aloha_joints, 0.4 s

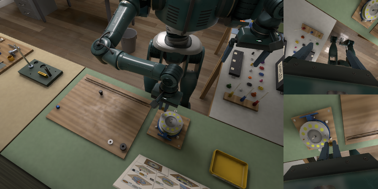R joints 67 19 -75 95 -111 99 87, 438 -36 95, -1 0 -100, -26 -97 1, 13. L joints 98 65 -72 139 -68 103 -102, 279 221 277, 0 0 -100, 0 -100 0, 110. Torso joints 405. Base. Camera 802 -73 681, -58 -10 -81, -19 98 2
[1.718, 1.126, -1.265, 2.426, -1.192, 1.805, -1.786, 1.00, 1.165, 0.331, -1.310, 1.660, -1.941, 1.724, 1.514, 0.12, 0.405, 0.000, 0.000, 0.000]

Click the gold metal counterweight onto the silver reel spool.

[1.718, 1.126, -1.265, 2.426, -1.191, 1.804, -1.786, 1.00, 1.234, 0.050, -1.329, 1.266, -1.963, 1.671, 1.418, 0.00, 0.405, 0.000, 0.000, 0.000]
